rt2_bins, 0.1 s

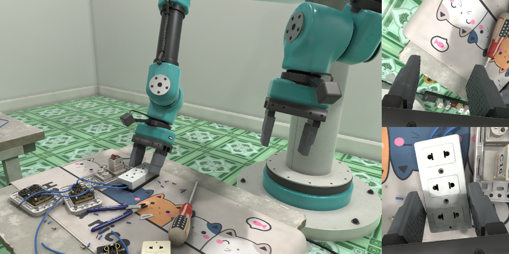R 682 -111 316, 50 14 -85, 26 -97 0, 53. L 619 233 468, 26 -2 -97, 60 -78 17, 56. Camera 1073 484 660, -64 -70 -32, -74 67 1

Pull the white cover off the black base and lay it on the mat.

0 128 128 128 128 128 128 120 128 128 128 128 128 128 103
